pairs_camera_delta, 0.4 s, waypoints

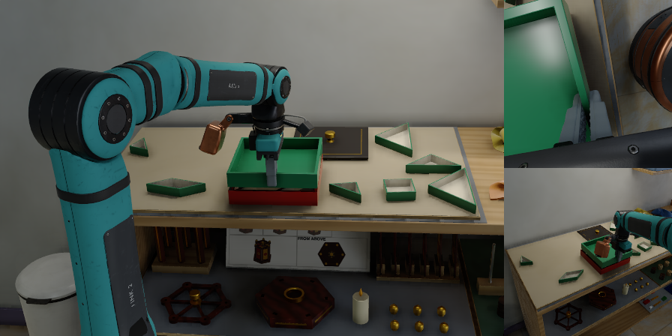R 46 25 1500, 6 90 44, -15 44 -88, 7. Camera 1556, -6 -90 -43

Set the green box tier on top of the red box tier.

position x=-1 y=-1 z=+1 rotation rx=+0.8 ry=+0.0 rz=-0.1 grip=-7
